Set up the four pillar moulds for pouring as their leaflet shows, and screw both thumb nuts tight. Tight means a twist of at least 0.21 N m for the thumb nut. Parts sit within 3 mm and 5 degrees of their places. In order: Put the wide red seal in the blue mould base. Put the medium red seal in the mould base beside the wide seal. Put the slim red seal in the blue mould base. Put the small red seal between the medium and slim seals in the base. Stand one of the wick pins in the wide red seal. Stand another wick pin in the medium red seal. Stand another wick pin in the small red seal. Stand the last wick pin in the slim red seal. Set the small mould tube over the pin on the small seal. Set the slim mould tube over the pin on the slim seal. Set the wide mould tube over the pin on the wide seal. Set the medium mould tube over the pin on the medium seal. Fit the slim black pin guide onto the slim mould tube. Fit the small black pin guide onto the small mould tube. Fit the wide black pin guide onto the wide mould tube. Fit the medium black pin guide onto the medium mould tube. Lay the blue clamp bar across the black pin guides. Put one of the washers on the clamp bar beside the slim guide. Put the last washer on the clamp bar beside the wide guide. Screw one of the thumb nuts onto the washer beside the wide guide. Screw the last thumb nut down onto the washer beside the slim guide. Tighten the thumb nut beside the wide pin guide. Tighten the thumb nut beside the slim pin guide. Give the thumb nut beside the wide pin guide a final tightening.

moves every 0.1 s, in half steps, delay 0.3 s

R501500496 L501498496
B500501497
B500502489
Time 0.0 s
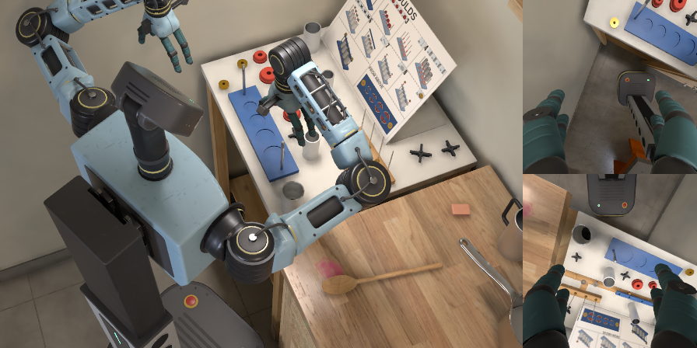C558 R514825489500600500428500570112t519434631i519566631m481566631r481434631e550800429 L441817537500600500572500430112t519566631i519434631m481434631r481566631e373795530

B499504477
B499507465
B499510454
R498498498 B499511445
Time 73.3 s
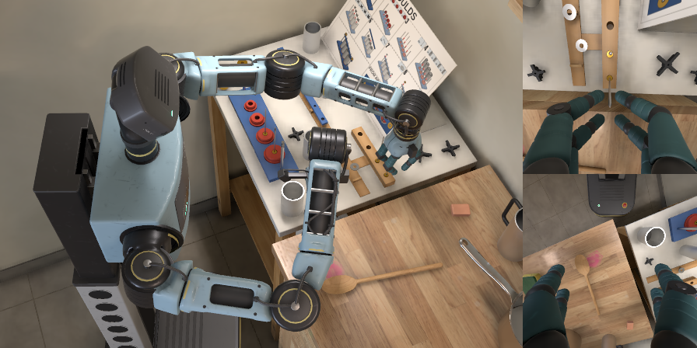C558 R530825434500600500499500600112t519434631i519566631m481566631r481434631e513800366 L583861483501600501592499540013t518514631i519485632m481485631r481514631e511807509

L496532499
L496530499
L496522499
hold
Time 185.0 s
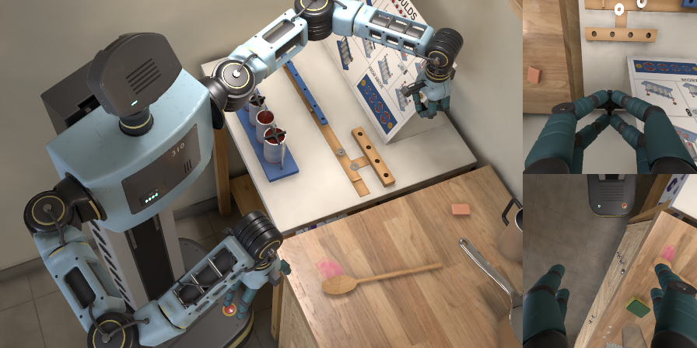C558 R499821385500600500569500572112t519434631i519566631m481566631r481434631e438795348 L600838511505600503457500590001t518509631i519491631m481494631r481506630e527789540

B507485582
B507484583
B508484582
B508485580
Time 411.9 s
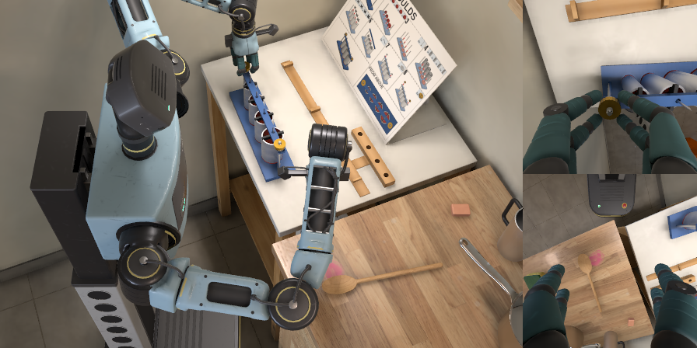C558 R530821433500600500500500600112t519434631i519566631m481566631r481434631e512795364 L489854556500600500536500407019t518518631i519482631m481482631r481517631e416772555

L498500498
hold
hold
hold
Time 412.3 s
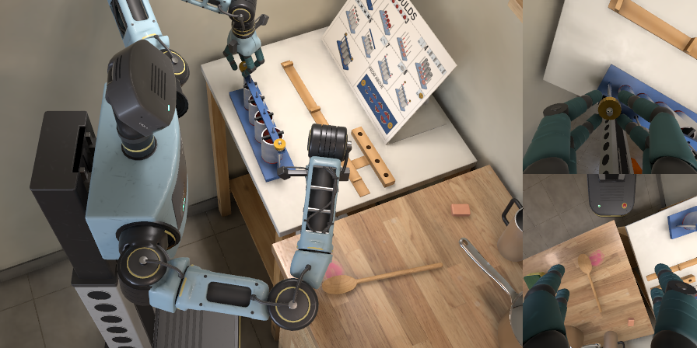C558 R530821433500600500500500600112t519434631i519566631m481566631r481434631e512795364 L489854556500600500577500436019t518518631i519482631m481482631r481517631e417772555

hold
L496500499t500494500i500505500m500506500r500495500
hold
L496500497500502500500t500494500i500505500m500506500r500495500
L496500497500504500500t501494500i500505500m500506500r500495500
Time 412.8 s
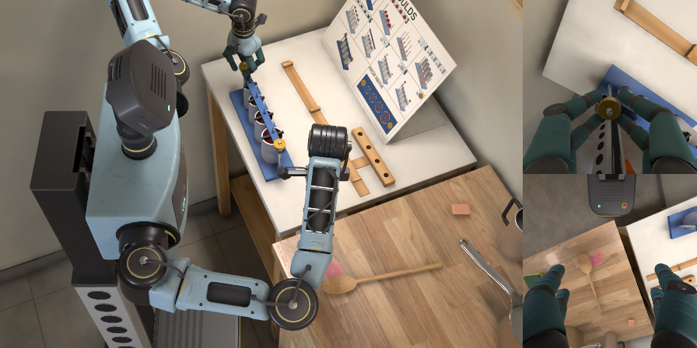C558 R530821433500600500500500600112t519434631i519566631m481566631r481434631e512795364 L489854556500600500579500439019t518518631i519482631m481482631r481517631e417771555

L496500497500506500500t500499499i500505500m500506500r500495500
L496498497500512500500i500501500m500506500r500495500
L496498497500524500500m500507500r500494500
L498498498500538500500i500499499m500506499r500494499
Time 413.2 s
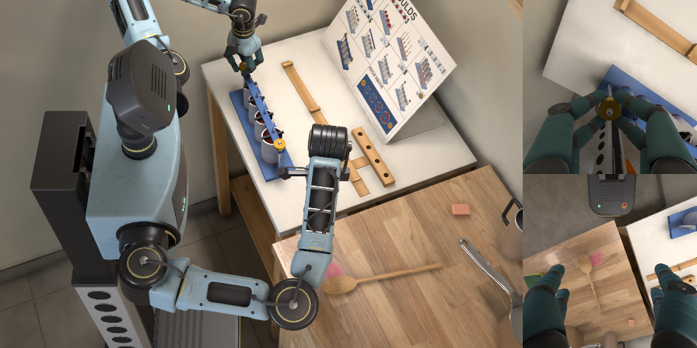C558 R530821433500600500500500600112t519434631i519566631m481566631r481434631e512795364 L489854556500600500579500438009t518512632i519487631m481488632r481512631e417771555

L498498498500548500500t500490496i500516493m500513493r500487493
L498498498500550500500t500483492i500526486m500523485r500477486
L498498498500538500500t500483492i500527486m500524484r500476485
Lr500477486
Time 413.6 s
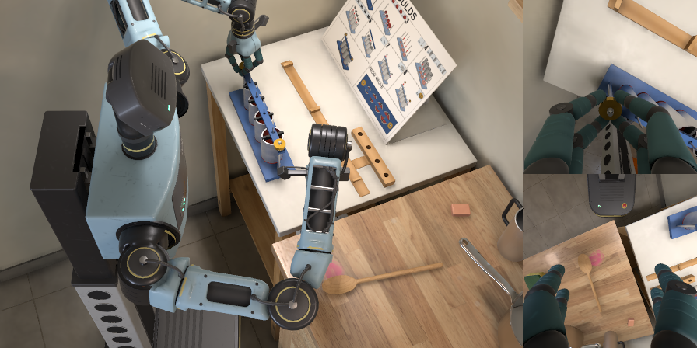C558 R530821433500600500500500600112t519434631i519566631m481566631r481434631e512795364 L489854556500600500572500430009t518513631i519487631m481493632r481508632e416771555

Lt499485492i500527484m500525483r500474483
Lt499484491i500528482m500526481r500472481
Lt499482490i500531480m500529479r500469479
Lt499482490i500532479m500530478r500468478
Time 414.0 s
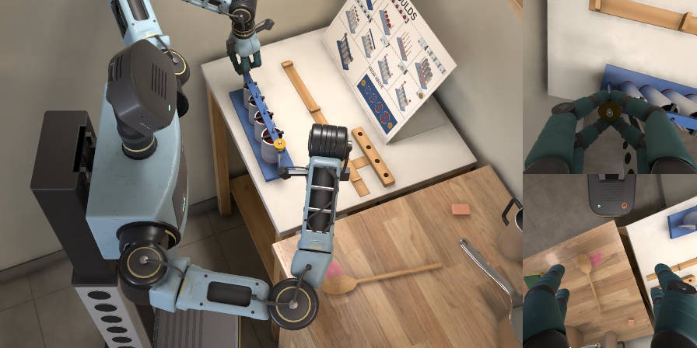C558 R530821433500600500500500600112t519434631i519566631m481566631r481434631e512795364 L489854556500600500555500416000t519507629i519492630m481496630r481507631e417772555

Lr500468477
hold
L496494497
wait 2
L495494497500510498500e496506499
L495494495500518498500
L495494495500526500500
L497494495500528500500i500532478
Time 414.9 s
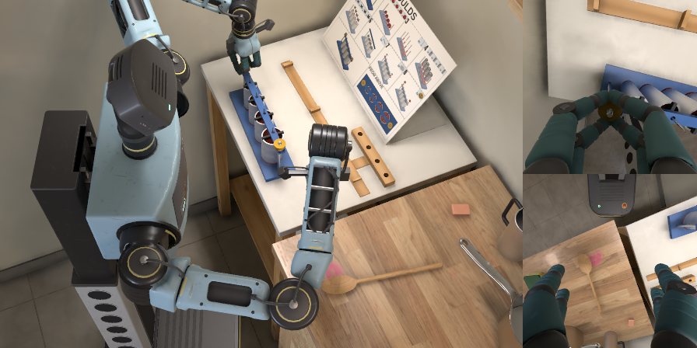C558 R530821433500600500500500600112t519434631i519566631m481566631r481434631e512795364 L489854556500600500554500416000t520504628i519493630m481496630r481506630e417771555

Lm500530478
hold
hold
hold
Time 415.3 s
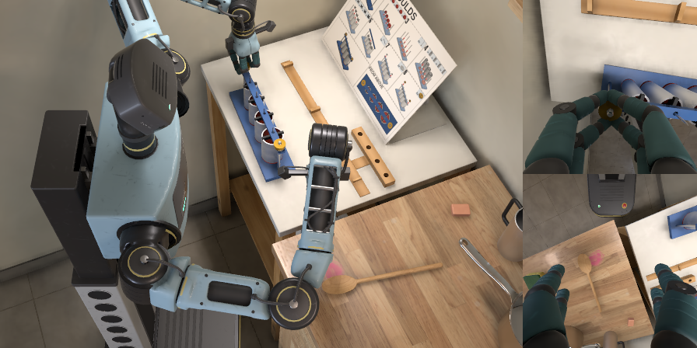C558 R530821433500600500500500600112t519434631i519566631m481566631r481434631e512795364 L489854556500600500545500411000t521503628i519492630m481497630r481507631e416772555

hold
L497494495500512498500
L497494495500520498500
L497494495500528500500
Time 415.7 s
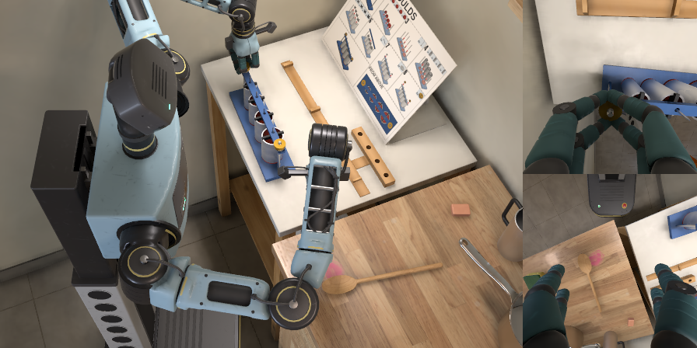C558 R530821433500600500500500600112t519434631i519566631m481566631r481434631e512795364 L489854556500600500541500409000t521503628i519492630m481497630r481507631e416772555

L497494495500528500500
L497494493500522500500
hold
Lt498485491r500466476
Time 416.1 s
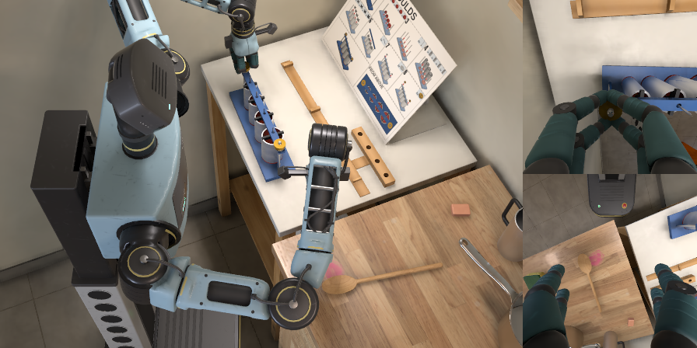C558 R530821433500600500500500600112t519434631i519566631m481566631r481434631e512795364 L488854556500600500532500405000t521503628i519492630m481499629r481506630e416772555

hold
hold
L497494493500510500500i500533477
L497494493500520500500
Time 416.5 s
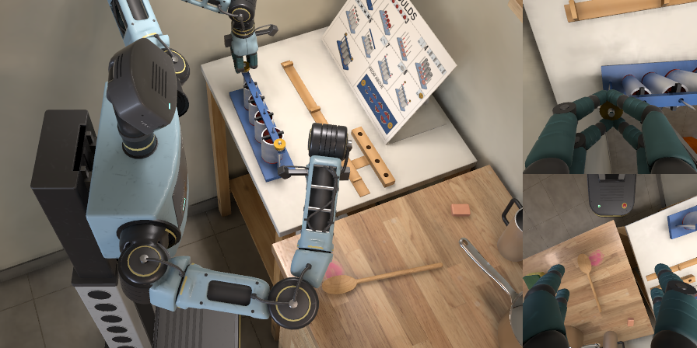C558 R530821433500600500500500600112t519434631i519566631m481566631r481434631e512795364 L488854557500600500526500403000t521502627i519492630m481500629r481508631e416772555

L498494491500526500500
L498494491500528498500m500525480
L498494491500522498500
Lr500464474
Li500533477m500525481
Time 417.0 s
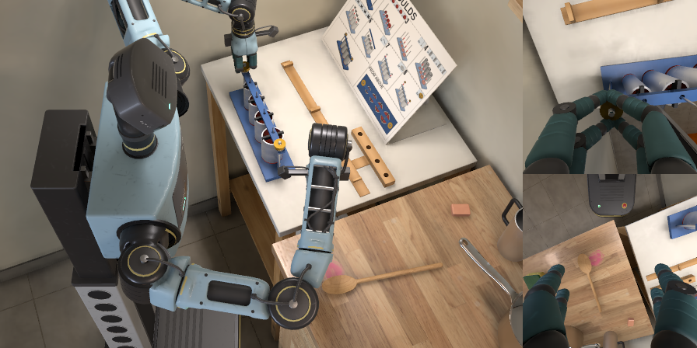C558 R530821433500600500500500600112t519434631i519566631m481566631r481434631e512795364 L488854557500600500519500402000t521502627i519492630m481502628r481508632e416772555

hold
hold
L497496493500510502500i500535476
L497496493500520502500
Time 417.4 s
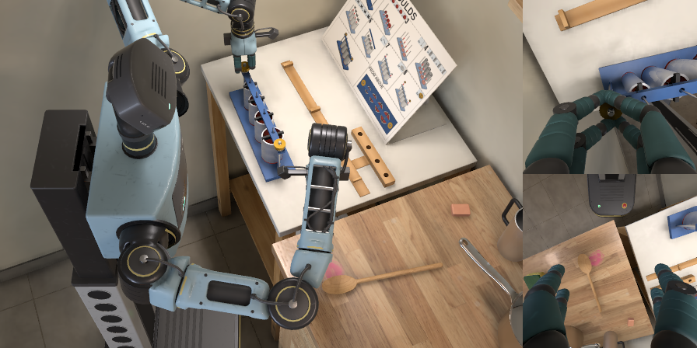C558 R530821433500600500500500600112t519434631i519566631m481566631r481434631e512795364 L488854556501600500511500401000t521498626i519492631m481502627r481509633e416772555

L497496493500526502500
L497496493500528500500e502508502
L497496493500522500500i500536475
hold
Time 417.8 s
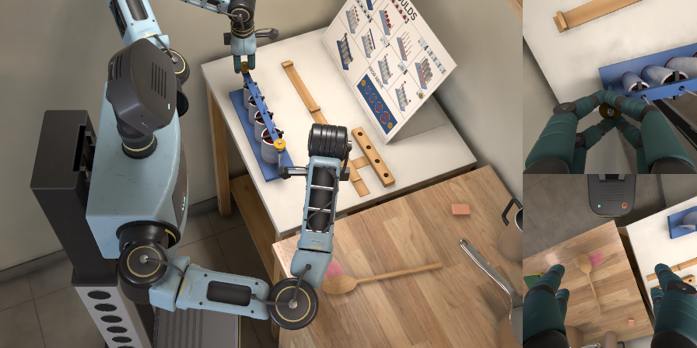C558 R530821433500600500500500600112t519434631i519566631m481566631r481434631e512795364 L488854556500600500507500400000t520498625i519491632m481502627r481510633e416772555

hold
hold
Lt498490494
hold
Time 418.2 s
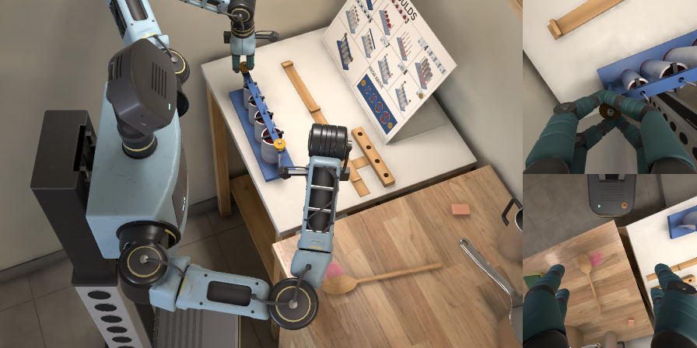C558 R530821433500600500500500600112t519434631i519566631m481566631r481434631e512795364 L488854556500600500495500400000t521497625i519491632m481503627r481510633e415773555

hold
L497498493500510500500
L497498493500520500500
L497498493500526502500
L497498493500528502500
L497498493500522502500
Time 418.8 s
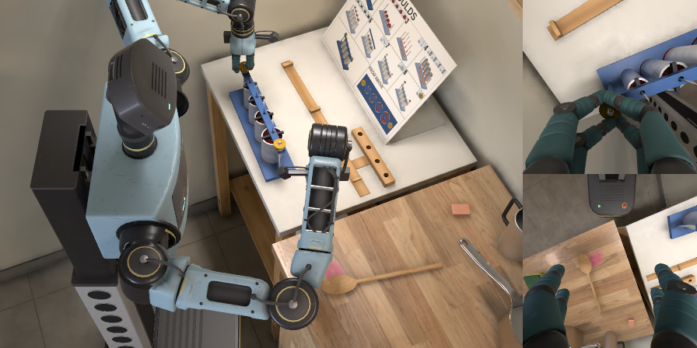C558 R530821433500600500500500600112t519434631i519566631m481566631r481434631e512795364 L488854556501600500494500400000t521497625i519491632m481503627r481510633e415773555

L498498491500516500500m500523482r500460472
hold
Li500538474
hold
